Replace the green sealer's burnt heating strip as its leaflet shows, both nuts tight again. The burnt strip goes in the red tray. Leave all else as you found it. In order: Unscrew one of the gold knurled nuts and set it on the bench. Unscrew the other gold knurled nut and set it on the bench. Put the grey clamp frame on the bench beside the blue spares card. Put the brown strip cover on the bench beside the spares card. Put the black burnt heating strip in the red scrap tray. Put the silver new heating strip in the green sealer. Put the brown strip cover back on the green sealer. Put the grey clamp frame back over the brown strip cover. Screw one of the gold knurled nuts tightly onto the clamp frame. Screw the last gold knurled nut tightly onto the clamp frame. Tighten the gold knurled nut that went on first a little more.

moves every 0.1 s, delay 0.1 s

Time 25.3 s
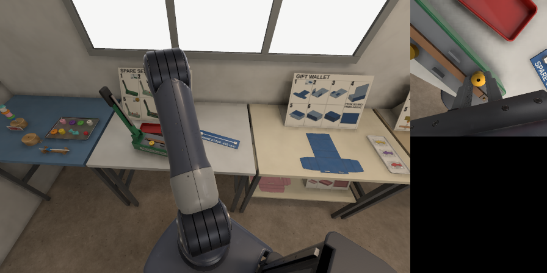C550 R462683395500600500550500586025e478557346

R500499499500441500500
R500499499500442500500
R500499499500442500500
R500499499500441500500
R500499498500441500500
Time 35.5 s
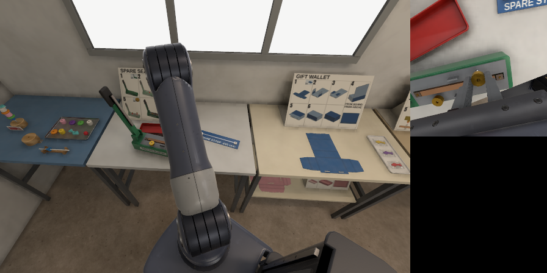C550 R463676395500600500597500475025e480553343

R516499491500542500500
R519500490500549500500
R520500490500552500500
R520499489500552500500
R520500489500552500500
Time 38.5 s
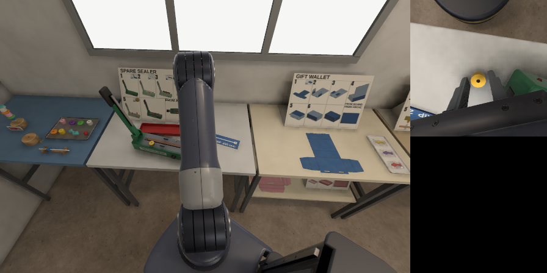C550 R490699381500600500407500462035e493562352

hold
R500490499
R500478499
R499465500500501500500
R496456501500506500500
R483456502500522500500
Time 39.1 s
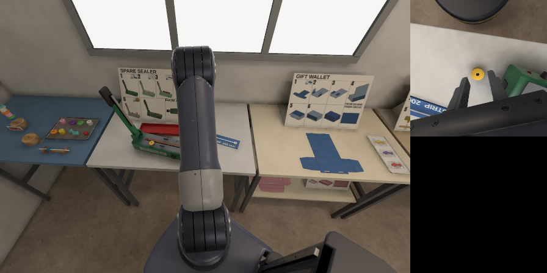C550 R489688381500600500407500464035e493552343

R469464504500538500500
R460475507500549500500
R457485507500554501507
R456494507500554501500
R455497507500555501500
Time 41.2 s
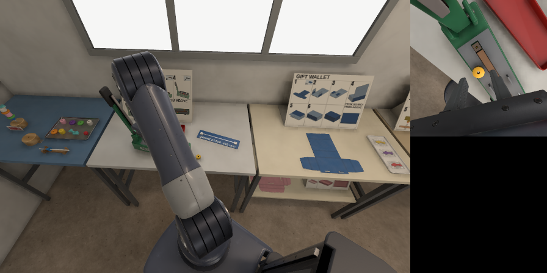C550 R432676391500600500552500585037e463558340

R500514499
R500512499
R501508499
hold
R501500500
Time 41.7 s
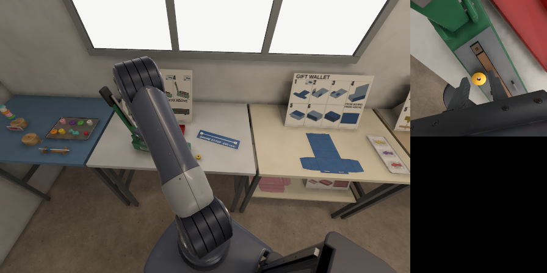C550 R432682390500600500552500585035e462561342

hold
hold
R500500499500500500478
hold
hold
hold
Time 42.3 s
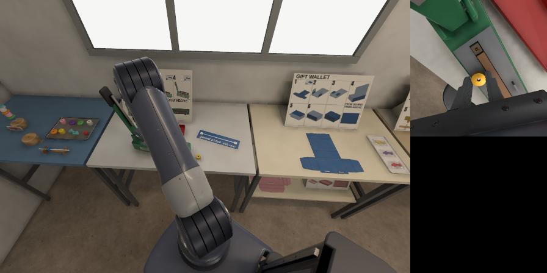C550 R432683390500600500552500585025e462562342

R500499499500496500500
R500499499500476500500
R500499499500453500500
R500499499501442500500
R500499499501442500500
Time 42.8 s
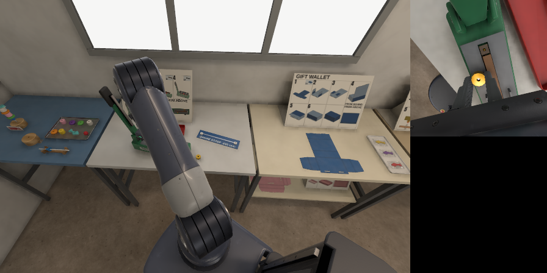C550 R432683390500600500518500598024e462562342

R500499499500442500500
R500499499500441500500
R500499499500441500500
R501499499500441500500
R501499499500440500500
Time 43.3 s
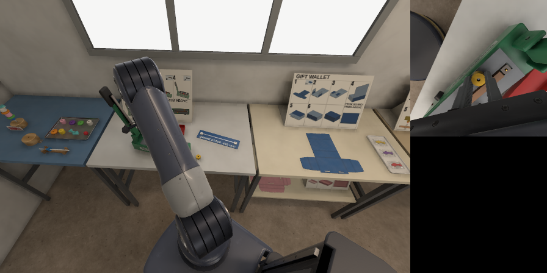C550 R432683390500600500421500561024e462562342

R501499499500440499500
R501499499501441499500
R501499499500440500500
R501499499500442499500
R501499499500441499500
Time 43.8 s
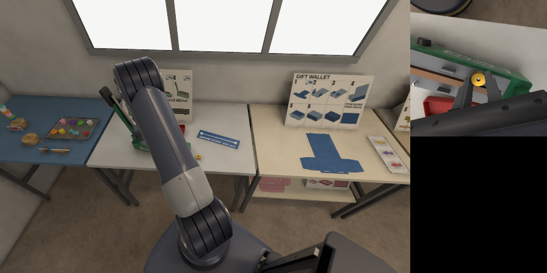C550 R432683391500600500415500447024e462562342

R501499499500440499500
R501499499500441500500
R501499499500440500500
R501499499501441500500
R501499499501441499500
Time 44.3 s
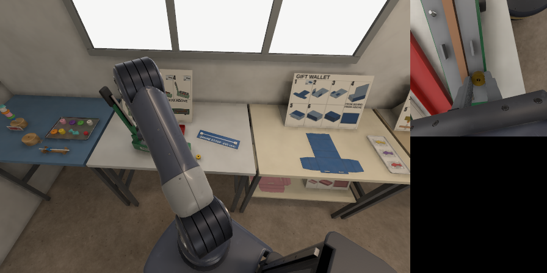C550 R432683390500600500512500401024e462561342

R501499499501442499500
R501499499500440500500
R501499499500441500500
R501499499500440500500
R501499499500445500500
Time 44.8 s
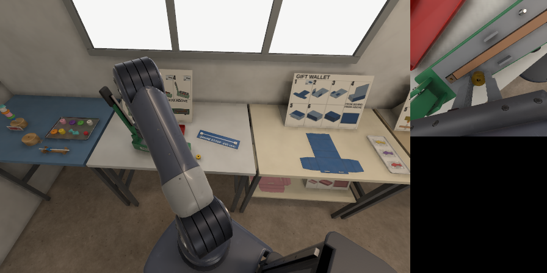C550 R432682390500600500594500466024e462561342

R501500499500466500500
R501500500500488500515
R501500500500498500508
hold
hold
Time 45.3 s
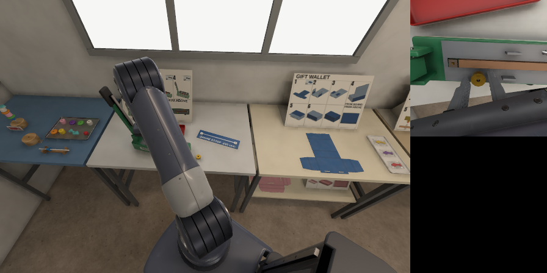C550 R432683390500600500600500507032e462562342

R500499499
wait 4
R500499500500504500500
R500499500500524500500
R501499500500547500500
R501499500500558500500
R501499500500559500500
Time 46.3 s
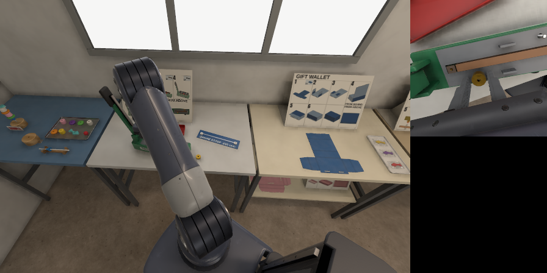C550 R432683391500600500592500461032e462562342

R500499499500559500500
R500500499500560500500
R500500499500559500500
R501499500500558500500
R501499500500559500500
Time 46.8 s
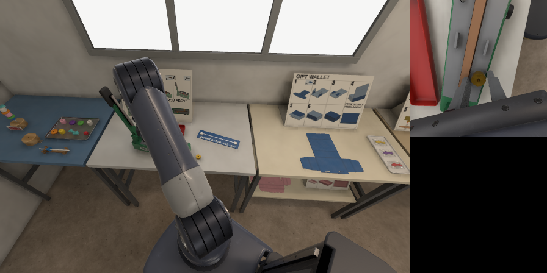C550 R432683390500600500507500400032e462562342

R501499500500560501500
R500499499500559501500
R500499499500560500500
R501499499500559500500
R501500500500559500500
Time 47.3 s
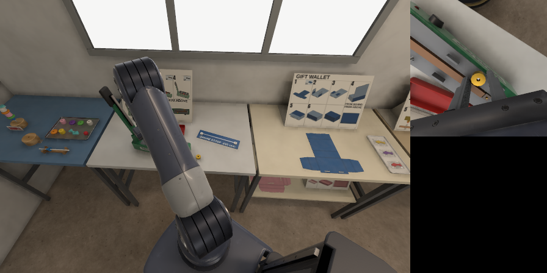C550 R432682391500600500420500441032e462562342

R501499500500558500500
R500500499500560500500
R500499499500560501500
R501499499500559501500
R501499500500560500500
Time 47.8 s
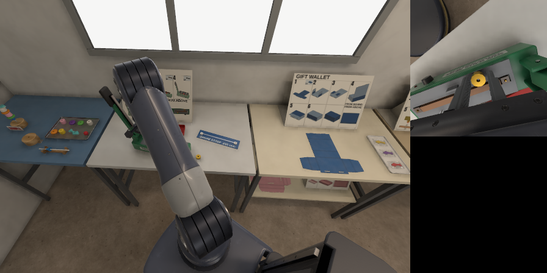C550 R432683390500600500411500546032e462562342

R501500500500560500500
R500500499500558500500
R500499499500559500500
R500499500500559500500
R501499500501556500481
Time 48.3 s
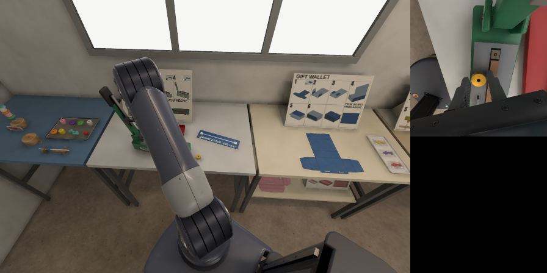C550 R432683391500600500513500599032e462562342

R501499499501535500500
hold
hold
R501499500500496500500
R501499500500475500500
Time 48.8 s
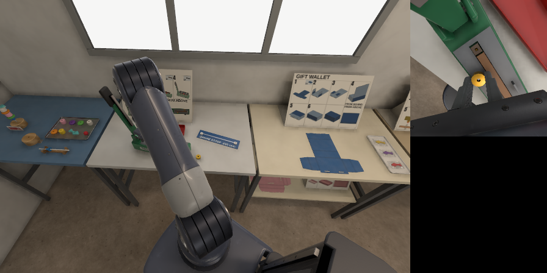C550 R432683391500600501552499586024e462562342

R501499500500453500500
R500499500500443500500
R500499500500441500500
R500499500500442500500
R501499500500441500500
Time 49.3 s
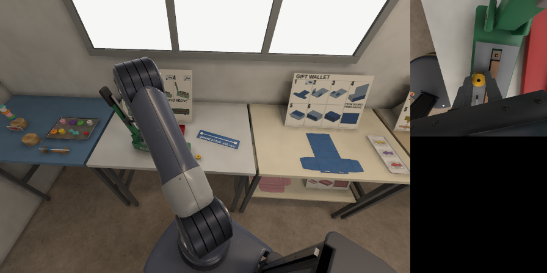C550 R432683391500600500465499594024e462561342

R501499500500440500500
R500499500500440499500
R500499500500441499500
R500499500500440500500
R500499500500441500500
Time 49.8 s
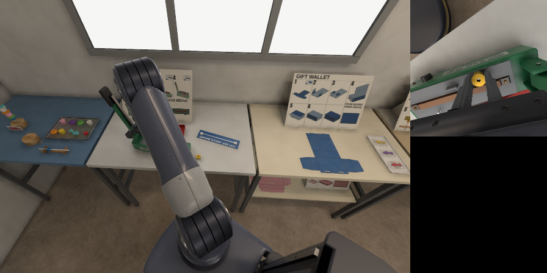C550 R432682391500600500401500510024e462562342

R500499500500440500500
R500499500500442500500
R500499500501440500500
R500500500501442500500
R500500500500441500500
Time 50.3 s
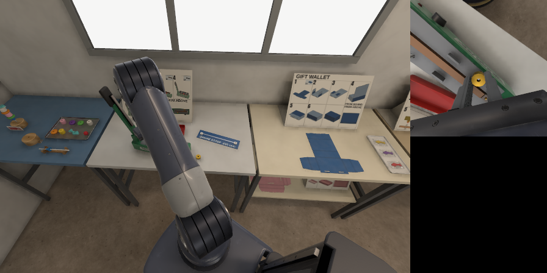C550 R432682390500600500448500415024e462562342

R500500500500441499500
R500500500501440500500
R500500500501442500500
R500500500501441500500
R500500500501441500500
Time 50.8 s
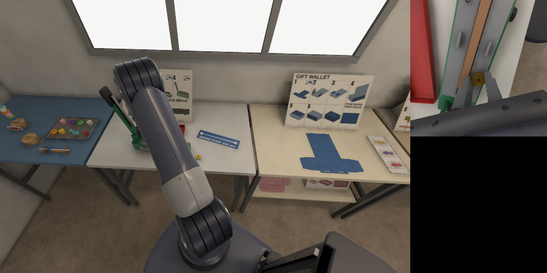C550 R432682391500600500553500415024e462562342

R500500500500441500500
R500500500500441500500
R500500500500446500500
R500500500500465500500
R500500499500487500514
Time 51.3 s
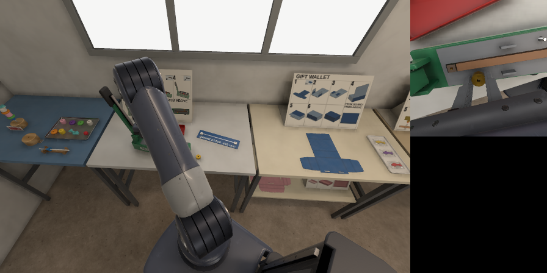C550 R432682391500600500600500502024e462562342

R500500499500498500508
hold
hold
R501499500
hold
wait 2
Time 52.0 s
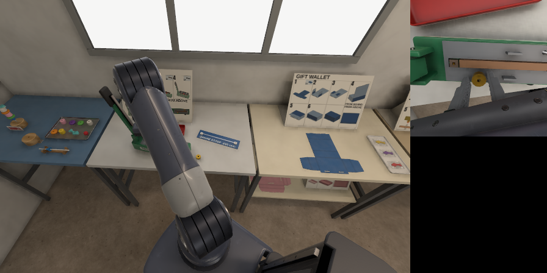C550 R432682391500600500600500507032e462562342

R501499499501525500500
R501499499501549500500
R500499499500558501500
R500500500500558501500
R501500500500559500500
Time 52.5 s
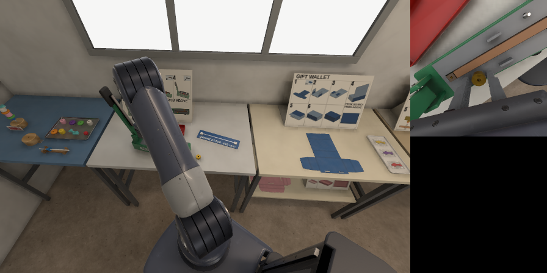C550 R432682391500600501575501434032e462561342

R501500499500560500500
R501499499500559501500
R501499499500560501500
R501499499499559500500
R500499499499559500500
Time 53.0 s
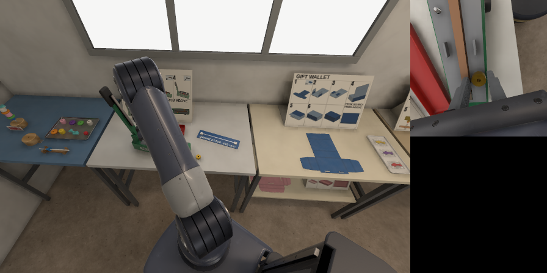C550 R432682390500600500473500404032e462562342

R500499500500559500500
R500499500500560500500
R501500500500560501500
R501500500501558501500
R501499499500559500500
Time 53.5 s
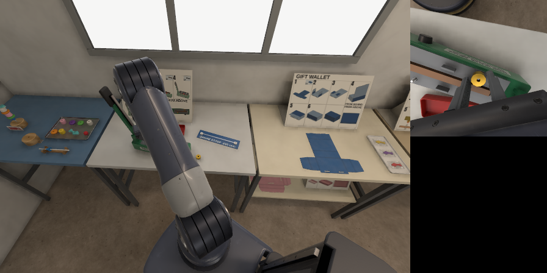C550 R432683391500600500402500481032e462562342

R500499499500559500500
R500499500500560500500
R500499499500559501500
R501499499500560501500
R501499500500559500500
